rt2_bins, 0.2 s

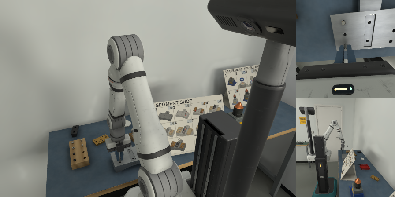R 114 -358 76, 0 -1 -100, -100 -2 0, 8. Base. Camera 242 382 806, -31 -82 -47, -93 36 0

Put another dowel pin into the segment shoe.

0 128 128 124 128 128 128 254 128 128 128
